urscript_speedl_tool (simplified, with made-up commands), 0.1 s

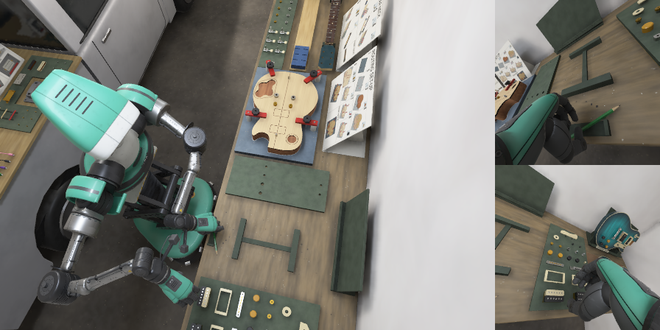R -280 1096 83, 0 100 1, 79 1 -61, 28, tips 15 25 124, 21 68 125, 4 69 125, -12 69 122, -27 71 109. L -247 1286 309, 0 100 0, -98 0 -20, 4, tips 18 -33 105, 18 -60 106, 6 -43 73, -10 -40 64, -21 -39 58. Base. Camera 1303, -7 90 43, 100 8 0

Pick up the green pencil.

right: speedl(in_tool([0.000, 0.000, 0.000, 0.00, 0.00, 0.00]), a=5)
right: rq_move(180)
right: set_thumb([0.000, 0.000, 0.000])
right: set_index([0.000, 0.000, 0.000])
right: set_middle([0.000, 0.000, 0.000])
right: set_ring([0.000, 0.000, 0.000])
right: set_little([0.000, 0.000, 0.000])
left: speedl(in_tool([0.000, 0.000, 0.000, 0.00, 0.00, 0.00]), a=5)
left: rq_move(241)
left: set_thumb([-0.004, 0.010, 0.011])
left: set_index([-0.007, -0.023, 0.011])
left: set_middle([0.000, 0.000, 0.000])
left: set_ring([0.000, 0.000, 0.000])
left: set_little([0.000, 0.000, 0.000])
set_base([0.000, 0.000, 0.00])
